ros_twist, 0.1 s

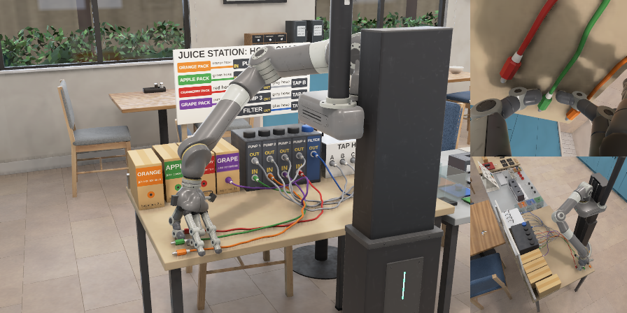R 240 503 804, -12 18 -98, -92 -39 4, 21, tips 0 -23 157, 30 124 157, 0 22 160, -30 124 157. Base. Camera -1181 764 1508, 92 -28 -29, -30 -96 -2

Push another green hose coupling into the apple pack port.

twist: {linear: {x: 0.000, y: 0.000, z: 0.000}, angular: {x: 0.00, y: 0.00, z: 0.00}}
gripper: {position: 0.020}
thumb: {thumb_x: 0.000, thumb_y: 0.022, thumb_z: 0.002}
index: {index_x: 0.000, index_y: 0.000, index_z: 0.000}
middle: {middle_x: 0.000, middle_y: -0.026, middle_z: -0.001}
ring: {ring_x: 0.000, ring_y: 0.000, ring_z: 0.000}
cmd_vel: {linear: {x: 0.000, y: 0.000}, angular: {z: 0.00}}
